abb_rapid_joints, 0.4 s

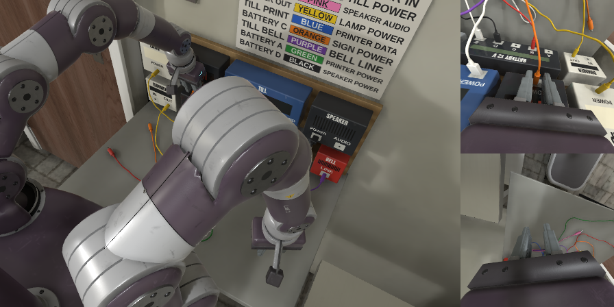R joints 26 -14 51 122 21 17 -75, 278 -270 203, 12 6 -99, -48 88 0, 27. L joints -6 40 26 64 -4 29 9, 627 141 198, 35 0 -94, 0 100 0, 22. Torso joints 782. Base. Camera -50 -307 896, 57 26 -78, 48 -88 6
T_ROB_R: MoveAbsJ [26.4,-14.3,51.1,122.2,21.1,17.5,-75.2], vmax, fine, tool0;
T_ROB_R: g_MoveTo 27.1;
T_ROB_L: MoveAbsJ [-5.6,40.4,26.2,63.7,-4.2,29.3,8.9], vmax, fine, tool0;
T_ROB_L: g_MoveTo 22.0;
Set_torso [781.9];
Set_base [0.0,0.0,0.0];

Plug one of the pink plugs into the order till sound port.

T_ROB_R: MoveAbsJ [7.1,-9.5,56.8,114.9,40.8,10.9,-93.9], vmax, fine, tool0;
T_ROB_R: g_MoveTo 22.1;
T_ROB_L: MoveAbsJ [-5.8,36.0,24.6,71.0,-4.6,28.1,9.5], vmax, fine, tool0;
Set_torso [781.1];
Set_base [-0.1,0.0,0.0];
